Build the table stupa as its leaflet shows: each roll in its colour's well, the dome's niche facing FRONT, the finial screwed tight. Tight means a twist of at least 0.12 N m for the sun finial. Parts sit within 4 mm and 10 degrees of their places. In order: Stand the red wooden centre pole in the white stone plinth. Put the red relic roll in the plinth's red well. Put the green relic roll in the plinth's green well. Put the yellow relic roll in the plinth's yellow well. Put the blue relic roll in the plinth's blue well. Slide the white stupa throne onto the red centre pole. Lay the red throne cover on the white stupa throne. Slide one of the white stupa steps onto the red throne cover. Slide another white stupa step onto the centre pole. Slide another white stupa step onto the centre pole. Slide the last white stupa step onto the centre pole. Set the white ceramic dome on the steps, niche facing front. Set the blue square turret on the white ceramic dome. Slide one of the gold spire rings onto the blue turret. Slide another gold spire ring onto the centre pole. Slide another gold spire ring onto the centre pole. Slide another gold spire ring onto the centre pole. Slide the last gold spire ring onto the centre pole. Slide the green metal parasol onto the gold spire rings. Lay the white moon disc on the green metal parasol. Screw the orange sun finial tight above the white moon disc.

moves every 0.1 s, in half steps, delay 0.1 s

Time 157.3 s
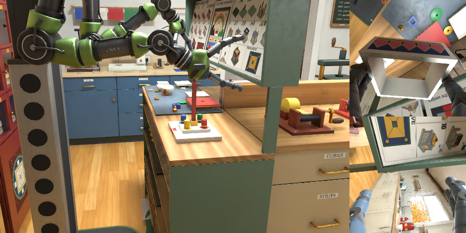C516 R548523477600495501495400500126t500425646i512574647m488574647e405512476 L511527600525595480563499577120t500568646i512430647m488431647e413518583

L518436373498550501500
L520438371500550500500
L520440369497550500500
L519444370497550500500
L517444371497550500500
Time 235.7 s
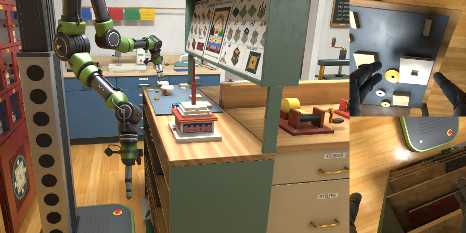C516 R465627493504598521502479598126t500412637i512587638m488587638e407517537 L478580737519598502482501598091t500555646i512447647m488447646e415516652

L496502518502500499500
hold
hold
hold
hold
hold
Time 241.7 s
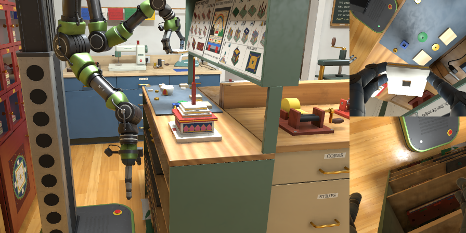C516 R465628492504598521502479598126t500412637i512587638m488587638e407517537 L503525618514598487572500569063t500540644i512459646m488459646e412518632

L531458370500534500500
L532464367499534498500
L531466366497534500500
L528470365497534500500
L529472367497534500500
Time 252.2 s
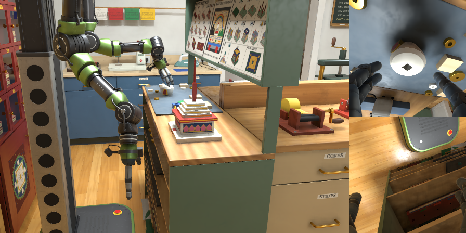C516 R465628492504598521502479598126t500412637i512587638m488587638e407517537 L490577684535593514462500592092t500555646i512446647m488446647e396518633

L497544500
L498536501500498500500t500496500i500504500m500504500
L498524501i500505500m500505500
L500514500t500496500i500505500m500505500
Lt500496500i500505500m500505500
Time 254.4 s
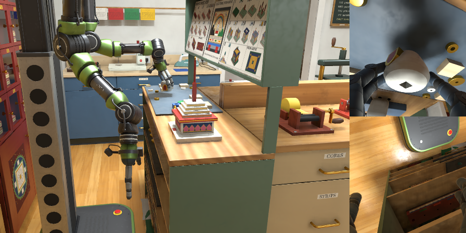C516 R465628492504598521502479598126t500412637i512587638m488587638e407517537 L490577684535593515458500591065t500541645i512459646m488458646e396518634

L520408404500518500500
L524418386500526500500
L527424378500530500500
L529428374500534500500
L530432371498536501500
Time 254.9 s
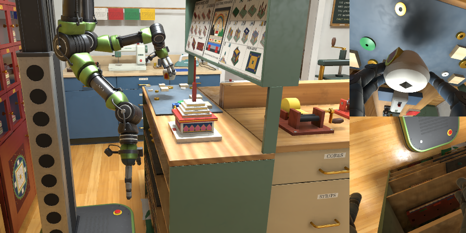C516 R465628492504598521502479598126t500412637i512587638m488587638e407517537 L495558665536593512470500595065t500541645i512459646m488458646e394518635

L529432370497538500500
L530432371497538500500
L533432376497538500500
L537432378500536500500
L539434377500536500500
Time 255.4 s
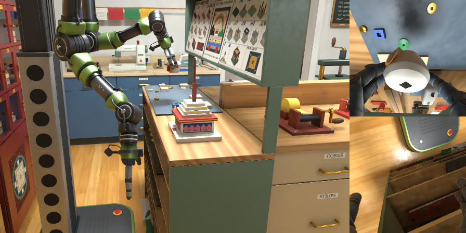C516 R465628492504598521502479598126t500412637i512587638m488587638e407517537 L501544638538593502496500600065t500541645i512459646m488458646e399518636

L539434377499536498500
L540436378497538500500
L540434381497538500500
L540432381498538501500
L537432381500536500500
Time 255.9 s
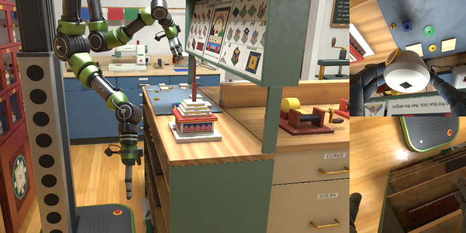C516 R465628492504598521502479598126t500412637i512587638m488587638e407517537 L509531612537593492522500598065t500541645i512459646m488458646e413517630

L533432379500536500500
L531436376499536498500
L525438372499536498500
L522440367499536498500
L515444365500534500500
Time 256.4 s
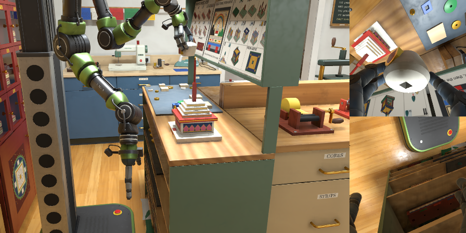C516 R465628492504598521502479598126t500412637i512587638m488587638e407517537 L516518586533593483547500588065t500540645i512459646m488458646e428513619

L512446365498530501500
L508448366497522500500
L506452367497514500500
L503460366
L503474369
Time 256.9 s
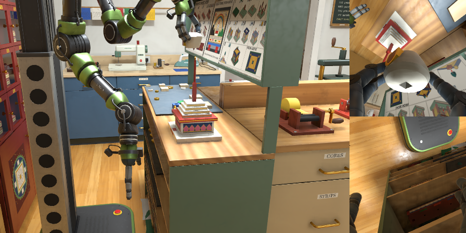C516 R465628492504598521502479598126t500412637i512587638m488587638e407517537 L519508560529593477562500578065t500540645i512459646m488458646e438505603

L500492379
L500512404
L498528441
L496530472
L497520492
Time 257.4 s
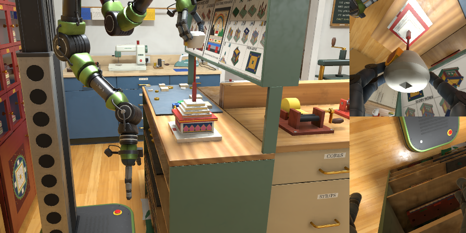C516 R465628492504598521502479598126t500412637i512587638m488587638e407517537 L520506534529593476564500577065t500540645i512459646m488458646e442497590

hold
hold
hold
hold
hold
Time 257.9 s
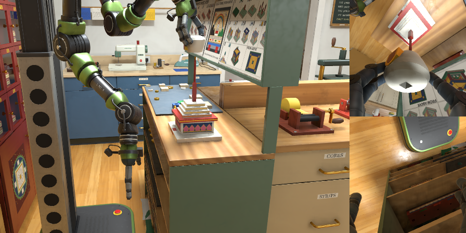C516 R465628492504598521502479598126t500412637i512587638m488587638e407517537 L520510532529593476564500577065t500540645i512459646m488458646e441497590

hold
L495496506
hold
hold
hold
hold
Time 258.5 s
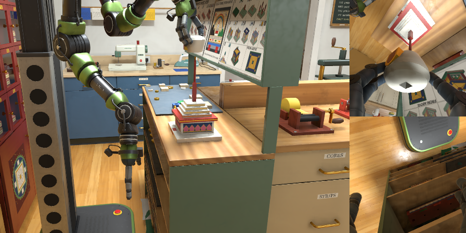C516 R465628492504598521502479598126t500412637i512587638m488587638e407517537 L519510533529593476564500577065t500540645i512459646m488458646e441497591

L501498504498504501500
L505502509495506504500
L505516509495506504500
L502532509
L499556506
L497578502
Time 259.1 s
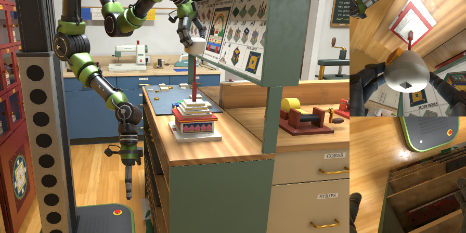C516 R465628492504598521502479598126t500412637i512587638m488587638e407517537 L520513533526593473566503575065t500540645i512459646m488458646e441498592

L496596501
L497602502
L497590502
L500572503
L497552502
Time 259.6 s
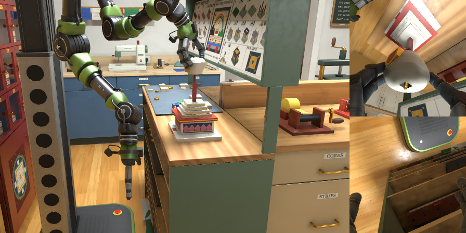C516 R465628492504598521502479598126t500412637i512587638m488587638e407517537 L521532533526593473566503575065t500540645i512459646m488458646e437502597

L496542501
L494548502
L494560502
L495568504
L495568504
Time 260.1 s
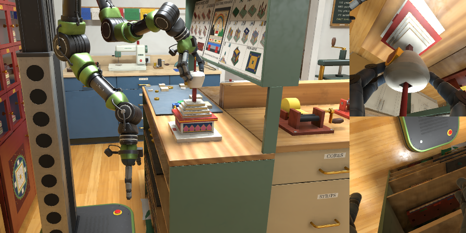C516 R465628492504598521502479598126t500412637i512587638m488587638e407517537 L520544533526593473566503575065t500540645i512459646m488458646e436504598

L495558504
L495544504
L497528502
L498516501t500474495i500524496m500524496
Lt500491499i500508499m500508499
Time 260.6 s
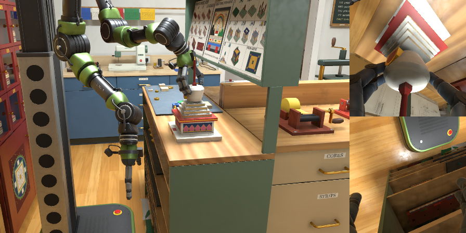C516 R465628492504598521502479598126t500412637i512587638m488587638e407517537 L520556533526593473566503575065t500540645i512459646m488458646e435504599

Lt500501500i500499500m500499500
Lt500502500i500498500m500498500
Lt500503500i500497500m500497500
Lt500503500i500496500m500496500
Lt500513500i500488500m500488500
Lt500511500i500491500m500491500
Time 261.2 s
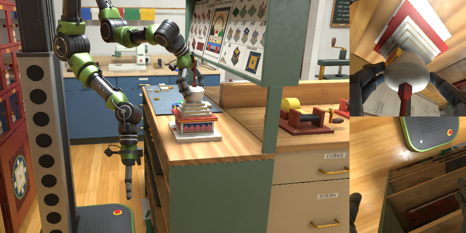C516 R465628492504598521502479598126t500412637i512587638m488587638e407517537 L520557533526593473566503575074t500545645i512454646m488454646e435504599

L497498502m500494500
Lt500502500m500499500
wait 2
L496478508i500501500m500501500
L495454514500502500500
L499432526502510499500
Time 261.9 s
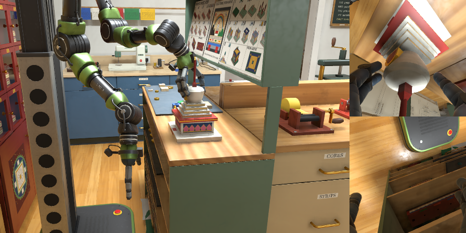C516 R465628492504598521502479598126t500412637i512587638m488587638e407517537 L520556534526593473566503575091t500555645i512447646m488446647e435504599

L504426542502520499500t500495500i500504500m500504500
L502444572503532500500t500494501
L495468599503540500500t500484500i500511500m500511500
L488492603503538500500t500495500i500504500m500503500
L483504589502532499500t500498500i500503500m500503500
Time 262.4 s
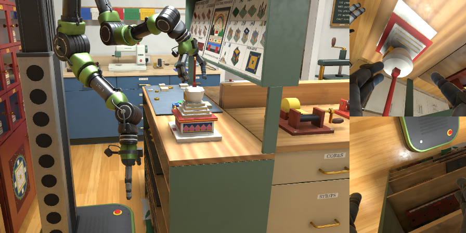C516 R465628492504598521502479598126t500412637i512587638m488587638e407517537 L521545542523593471575502566083t500550645i512450646m488450646e432509607

L480510573502528499500t500498500i500502500m500502500
L480514566502526499500t500490499i500508500m500508500
L480518563502526499500t500498500i500502500m500502500
L481520560502526499500t500490499i500509500m500509500
L477522558502526499500t500497500i500503500m500503500
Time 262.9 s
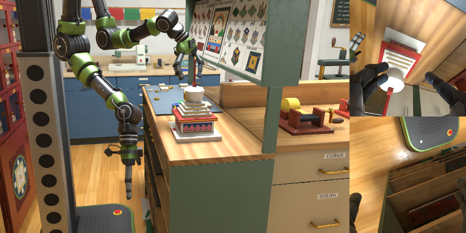C516 R465628492504598521502479598126t500412637i512587638m488587638e407517537 L517547560515593468589501545063t500539645i512459646m488459647e425514619

L472524562502526499500t500495500i500505500m500505500
L465530580502532499500i500505500m500505500
L460538599502536499500m500505500
L455548613502528499500t500497500i500502500m500502500
L456556614502516499500t500489498i500507499m500507499
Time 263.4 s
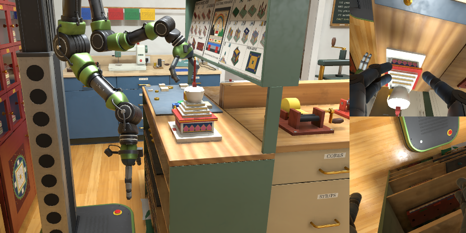C516 R465628492504598521502479598126t500412637i512587638m488587638e407517537 L512553575508594466597500525052t500534645i512465647m488465647e415517629

L464564611t500498500i500502500m500503500
L470570606500502500500t500503501i500501500m500501500
L475578602
L477584595
L483586586t500501500i500499500
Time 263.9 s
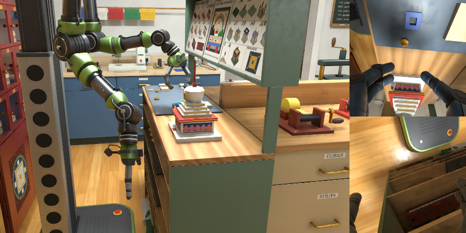C516 R465628492504598521502479598126t500412637i512587638m488587638e407517537 L506564596506594466598500518046t500532645i512469646m488468646e401518635

L488580573
L494564558
L498546540
L498526524
hold
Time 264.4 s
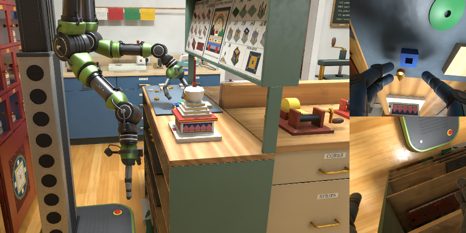C516 R465628492504598521502479598126t500412637i512587638m488587638e407517537 L503582613506594466598500518049t500534646i512468646m488468646e397518636

hold
hold
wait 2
L499500498
L500500497
hold
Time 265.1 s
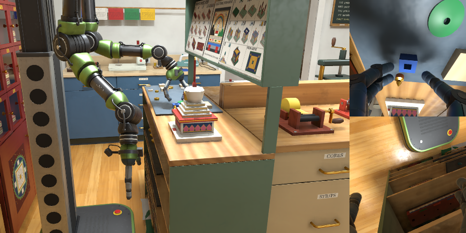C516 R465628492504598521502479598126t500412637i512587638m488587638e407517537 L503583614506594466598500518049t500534646i512468646m488468646e397518636

hold
hold
L497514500
L494530499
L494538499
L496534501t500496500i500504500m500504500
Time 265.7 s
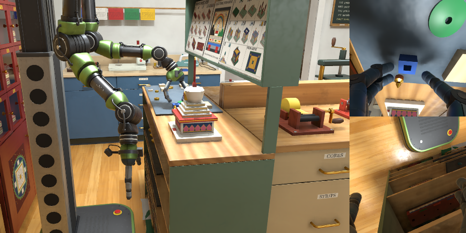C516 R465628492504598521502479598126t500412637i512587638m488587638e407517537 L504585614506594466598500518049t500534646i512468646m488468646e398518636

L497522500t500495500i500505500m500505500
L500512500t500495500
L499506498t500495500i500505500m500505500
Lt500495500i500505500m500505500
Lt500495500m500505500
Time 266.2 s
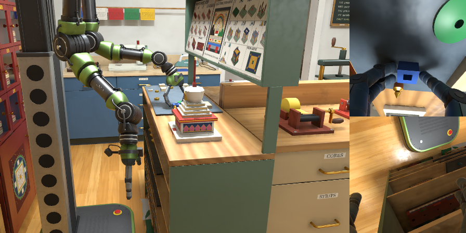C516 R465628492504598521502479598126t500412637i512587638m488587638e407517537 L503590614506594466598500518039t500528646i512473646m488472646e399518636

Lt500495500i500504500m500505500
Lt500497499i500502500m500502500
Lt500491497i500507498m500507498
Lt500484494i500512496m500511496
Lt500483494i500513496m500513496
Lt500483494i500514496m500514496
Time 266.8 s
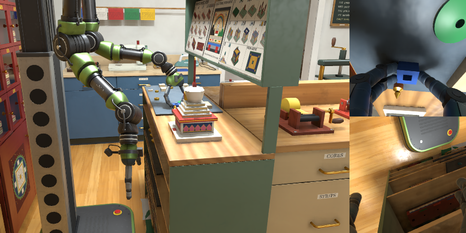C516 R465628492504598521502479598126t500412637i512587638m488587638e407517537 L503591614506594466598500518031t500524645i512476646m488476647e399518635

hold
L497488500
L499468498
L502444483
L507422460
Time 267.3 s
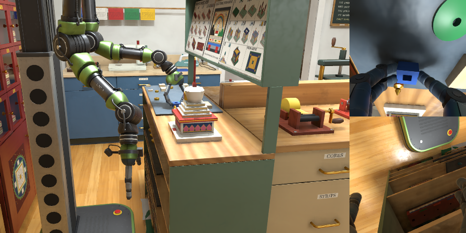C516 R465628492504598521502479598126t500412637i512587638m488587638e407517537 L503588614506594466598500518031t500524645i512476646m488476646e398518636

L510406437
L513396422
L515392415
L517394414
L518396415
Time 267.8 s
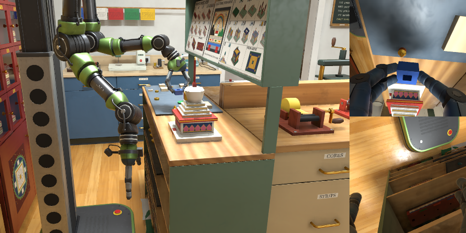C516 R465628492504598521502479598126t500412637i512587638m488587638e407517537 L506568600506594467598500518030t500524645i512476646m488476646e400518636

L518394418
L516394419
L516394419
L516394419
L516394419
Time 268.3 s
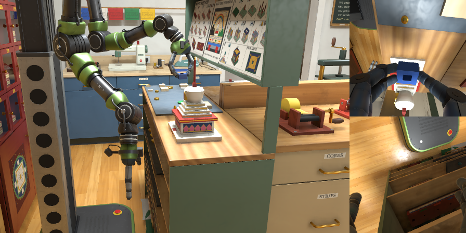C516 R465628492504598521502479598126t500412637i512587638m488587638e407517537 L510546582506594466598500518030t500524645i512476646m488476646e411518631

L518396415
L520398411
L523402405
L522410400
L524422393
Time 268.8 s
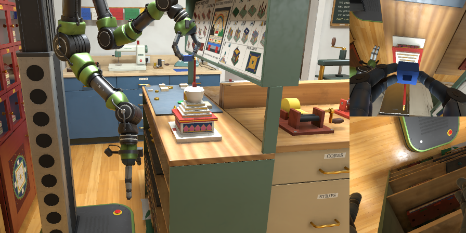C516 R465628492504598521502479598126t500412637i512587638m488587638e407517537 L514527566506594466598500518030t500524645i512476646m488476646e427514621

L524436386
L522452387
L520472394
L515492415
L509512443
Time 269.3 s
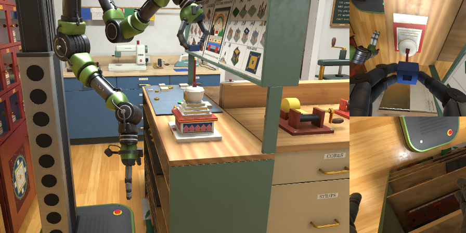C516 R465628492504598521502479598126t500412637i512587638m488587638e407517537 L519515540506594467598500518030t500524645i512476646m488476646e439505605

L504518469
hold
hold
hold
hold
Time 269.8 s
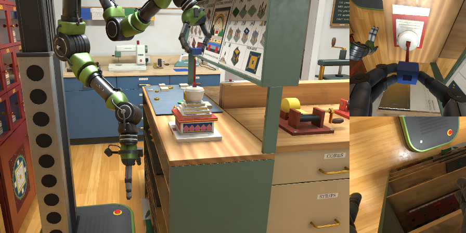C516 R465628492504598521502479598126t500412637i512587638m488587638e407517537 L520517535506594466598500518030t500524645i512476646m488476646e441503601

hold
hold
L497500502
hold
hold
L497498502t500485495m500515495
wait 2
L496500501498502501500
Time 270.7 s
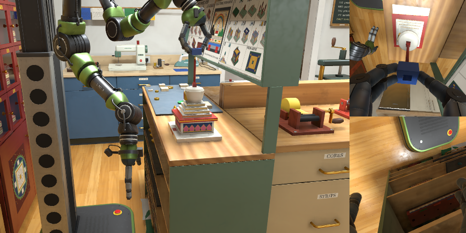C516 R465628492504598521502479598126t500412637i512587638m488587638e407517537 L520517535506594466598500518030t500524645i512476646m488476646e441503601

L494504499500502503500
L494518499
L494536499
L496566501
L497588502
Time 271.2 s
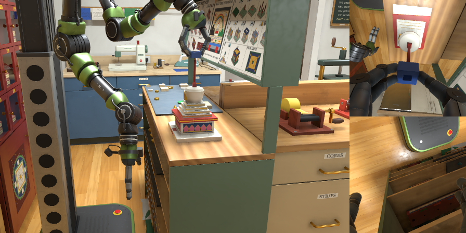C516 R465628492504598521502479598126t500412637i512587638m488587638e407517537 L520520534505594466599501517030t500524645i512476646m488476646e440503602

L500600503
L500596503
L498578501
L497556502
L496542501
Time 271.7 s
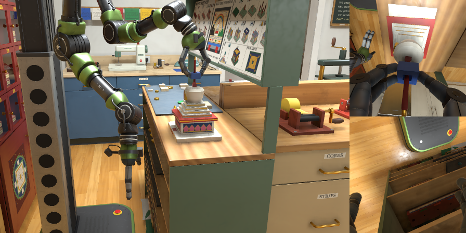C516 R465628492504598521502479598126t500412637i512587638m488587638e407517537 L520540534504594466599502517030t500524645i512476646m488476646e437506605

L496534501
L496524501
L497514500t500488497i500511497m500511497
L498506501t500496499i500504499m500504499
Lt500501500i500499500m500499500
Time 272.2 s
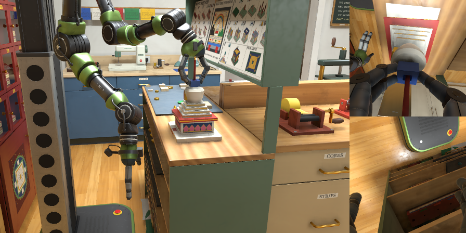C516 R465628492504598521502479598126t500412637i512587638m488587638e407517537 L520546534504594466599502517031t500524645i512476646m488476646e435507606

Lt500502500i500498500m500498500
Lt500503500i500496500m500497500
Lt500504500i500496500m500496500
Lt500507500i500494500m500494500
Li500495500
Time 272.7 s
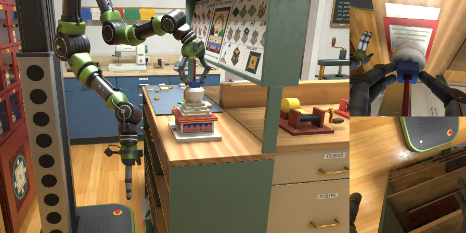C516 R465628492504598521502479598126t500412637i512587638m488587638e407517537 L520547534505594466599501517038t500528645i512473646m488473646e435507606

Lm500496500
hold
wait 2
L494484515
L490474533
L486480567500498500500
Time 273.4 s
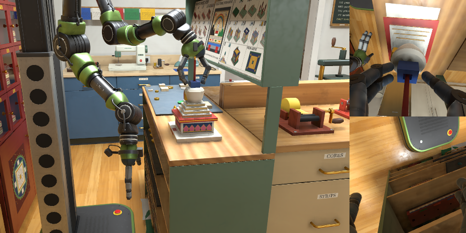C516 R465628492504598521502479598126t500412637i512587638m488587638e407517537 L520547534505594466599501517049t500533645i512468646m488468646e435507606

L483498599501494502500t500501500i500499500m500499500
L479514624501488502500
L476520637504482502500t500502500i500498500m500498500
L476524639506474501500
L476524637507466502500t500502500i500498500m500498500
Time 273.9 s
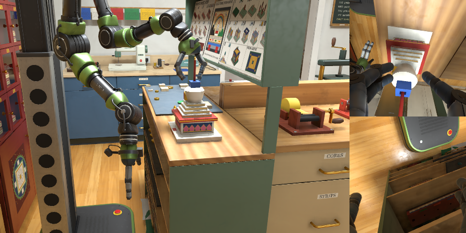C516 R465628492504598521502479598126t500412637i512587638m488587638e407517537 L517546554506594467597502523050t500534645i512467646m488467646e428513617

L478526635507460502500
L477526634508458504500t500502500i500498500m500498500
L477528634508458504500
L479528634508458504500t500502500i500498500m500498500
L478528635509458505500
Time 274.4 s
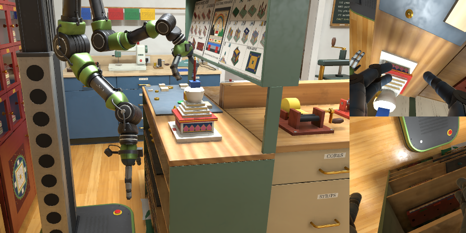C516 R465628492504598521502479598126t500412637i512587638m488587638e407517537 L513551583512596474588502548055t500537645i512465646m488465646e416517628

L478528635509458505500t500502500i500498500m500498500
L477530634509458505500
L478532633508458504500
L477530631506458505500
L476528629508458507500
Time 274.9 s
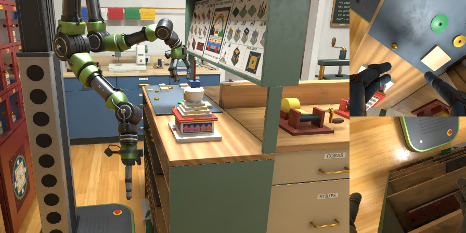C516 R465628492504598521502479598126t500412637i512587638m488587638e407517537 L510558611515597483569502572058t500539645i512463646m488463646e408518633

L474526631506458508500
L474526631506458508500
L474528631506458508500
L474528631506458508500
L475530632506458508500
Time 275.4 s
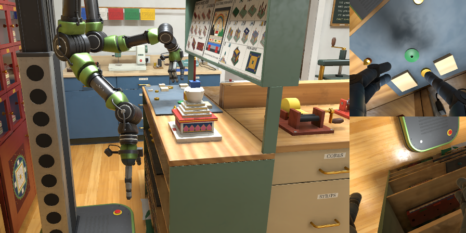C516 R465628492504598521502479598126t500412637i512587638m488587638e407517537 L506564639514599491544502590059t500539645i512463646m488463646e405518635

L478530633505458506500
L478530633503458508500
L475528632503458508500
L477526634503458508500
L477526634502458509500
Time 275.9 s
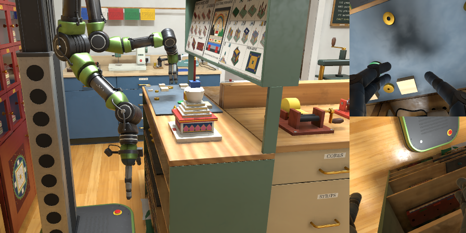C516 R465628492504598521502479598126t500412637i512587638m488587638e407517537 L502570667510599497515502599059t500539645i512463646m488463646e408518637

L479528634502458509500
L481530636502458509500
L479530634502458509500
L477530634502460509500
L474528631500466507500
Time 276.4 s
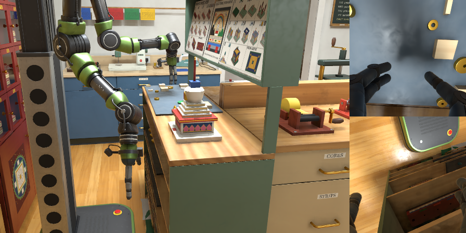C516 R465628492504598521502479598126t500412637i512587638m488587638e407517537 L498576693505600499487501599059t500539645i512463646m488463646e420516643

L474528631501474504500
L477526621501482504500
L483522609
L487518588501494502500
L490512566
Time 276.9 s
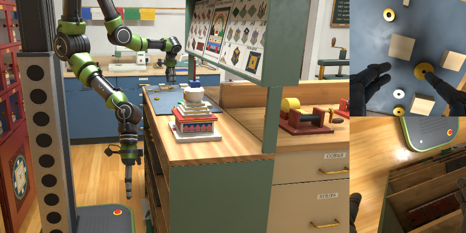C516 R465628493504598521502479598126t500412637i512587638m488587638e407517537 L494583720500600499466501594059t500539645i512463646m488463646e431511656

L492506539
hold
hold
L497498500
hold
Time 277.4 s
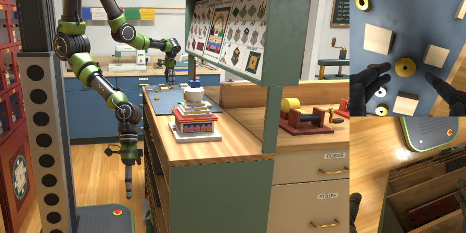C516 R465628493504598521502479598126t500412637i512587638m488587638e407517537 L493585731500600500465500594059t500539645i512463646m488463646e434509662

hold
hold
hold
L500498497
L502498496
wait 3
L499514496
